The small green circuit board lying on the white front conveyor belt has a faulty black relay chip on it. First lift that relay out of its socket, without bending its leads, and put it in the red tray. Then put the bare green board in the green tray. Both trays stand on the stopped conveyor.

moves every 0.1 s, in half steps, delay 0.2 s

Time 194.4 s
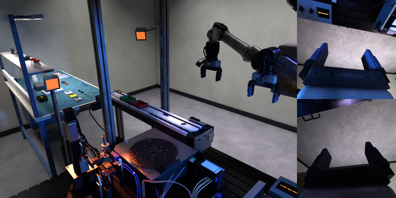C521 R588594565500600500437500578094e617533639 L619591470501600499436501577094e672579418

hold
R500504500 L500504500
R500512500e500514500 L500514500e500514500
R500526500e500528500 L500526500e500526500
R500538500e500538500 L500538500e500538500
R500548500e498542501 L500546500e502544499
R500552500e498544501 L500552500e502548499
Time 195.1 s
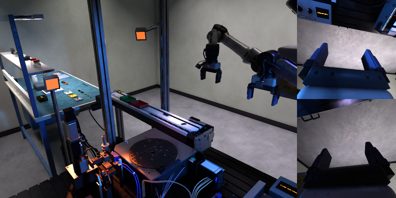C521 R588599565500600500437500578094e617536639 L619595470501600499436501577094e672582418

R500546500e500544500 L500546500e502546499
R500544500e500544500 L500544500e500544500
R500542500e500544500 L500542500e500544500
R500542500e500544500 L500544500e500544500
R500542500e500542500 L500542500e500542500
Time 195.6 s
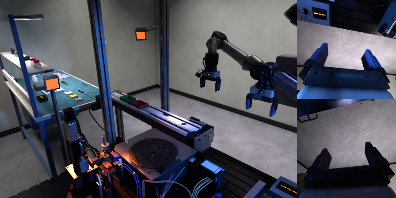C521 R588613565500600500437500578094e617550639 L619609470501600499436501577094e672596418

R500542500e500542500 L500540500e500540500
R500542500e500542500 L500542500e500542500
R500542500e500542500 L500544500e500544500
R500542500e500542500 L500542500e500542500
R500542500e500542500 L500540500e500542500
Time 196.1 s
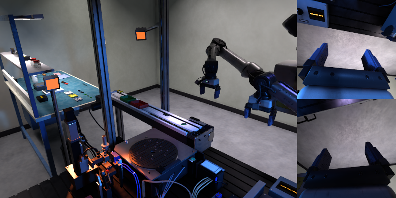C521 R588623565500600500437500578094e617559639 L619619470501600499436501577094e672605418

R500540500e500542500 L500540500e500540500
R500532500e503538501 L500532500e500536500
R500520500e504528500 L500520500e498524501
hold
hold
